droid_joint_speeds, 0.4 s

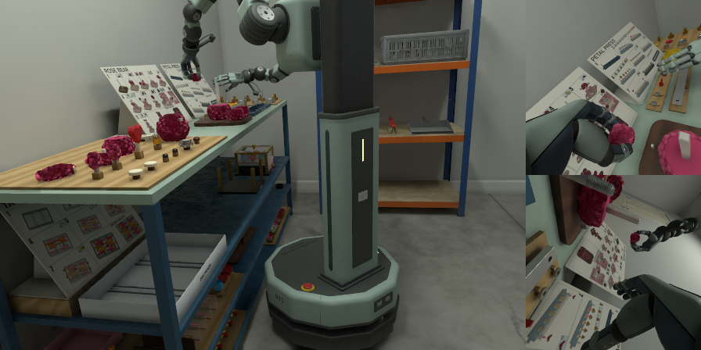R joints 76 5 37 20 -57 -29 -104, 686 23 917, 73 54 -43, -42 84 35, 81, tips 13 -10 103, 18 89 104, 3 89 105, -11 90 102. L joints 145 -11 -29 118 -38 9 16, 526 231 987, 6 -30 -95, -98 -20 0, 28, tips 13 -18 104, 17 -59 105, 3 -59 105, -10 -53 102. Torso joints 706. Base. Camera -990 971 1026, 79 -54 -28, -58 -81 -7

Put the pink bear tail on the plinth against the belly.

[0.00, 0.00, 0.00, 0.00, 0.00, 0.00, 0.00, 0.00, 0.000, 0.000, 0.000, 0.000, 0.000, 0.000, 0.000, 0.000, 0.000, 0.000, 0.000, 0.000, -0.14, 0.22, 0.01, -0.27, -0.25, -0.20, -0.51, 0.83, 0.000, 0.000, 0.000, 0.000, 0.000, 0.000, 0.000, 0.000, 0.000, 0.000, 0.000, 0.000, 0.000, 0.000, 0.000, 0.000]
